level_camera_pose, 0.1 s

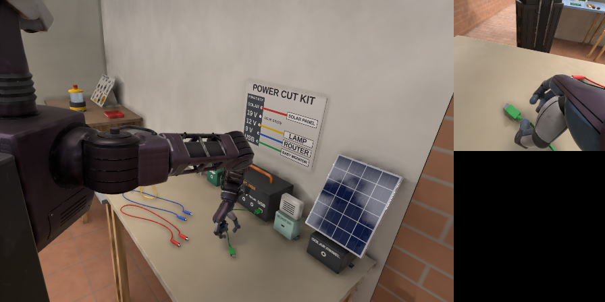R 56 591 703, 42 84 -34, -84 21 -51, 16, tips 14 19 90, 14 59 92, 5 36 62, -8 34 55, -18 33 50. Base. Camera 639, 3 37 93, 100 -8 0
R514648426542584466416521449016t500500500i500500500m500500500r500500500l500500500 B500500500

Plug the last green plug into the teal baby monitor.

R515649425536585461410521461017
